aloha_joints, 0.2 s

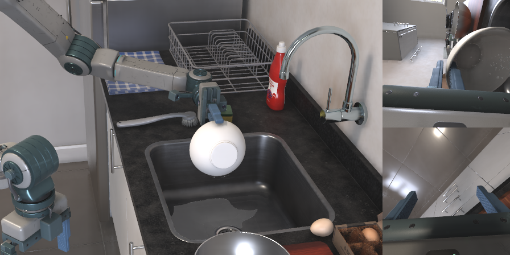R joints 48 0 68 0 -116 0, 724 -239 1085, 0 0 -100, 0 100 0, 110. L joints 22 33 60 119 -61 -2, 711 424 1056, 70 -71 -5, -4 3 -100, 11. Torso joints 918. Camera 1368 -842 1847, -44 75 -49, 85 52 4
[0.386, 0.577, 1.055, 2.077, -1.063, -0.038, 0.10, 0.834, 0.001, 1.187, -0.001, -2.020, -0.001, 1.00, 0.918]

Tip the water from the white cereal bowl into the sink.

[0.375, 0.578, 1.008, 2.218, -1.099, -0.146, 0.00, 0.833, 0.001, 1.189, 0.000, -2.021, -0.001, 1.00, 0.918]
